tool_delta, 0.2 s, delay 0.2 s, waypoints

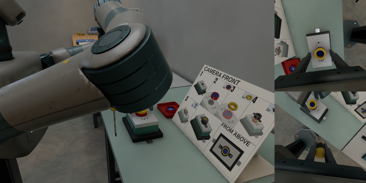R -77 273 613, 0 100 0, 71 0 -71, 29. L 13 411 819, 0 100 0, -96 0 -30, 82. Base. Camera 511, 0 37 93, 100 1 0

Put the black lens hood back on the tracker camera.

R500500500500500502491 L489500476500500500500 B500500500
